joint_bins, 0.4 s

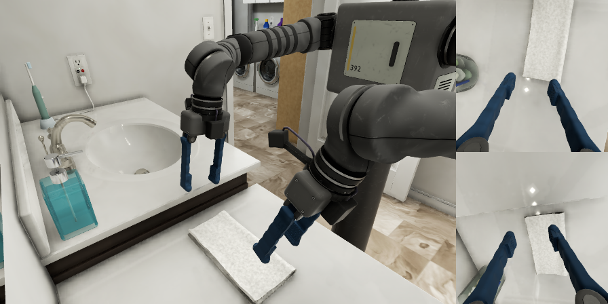R joints 84 7 -82 62 -139 105 104, 670 -2 952, 17 2 -98, -98 -12 -18, 60. L joints 81 48 -82 86 -112 83 -73, 640 239 951, 20 -32 -92, -98 -12 -17, 60. Camera 873 480 1301, -44 -76 -47, -86 51 -3

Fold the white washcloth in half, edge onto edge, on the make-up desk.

done
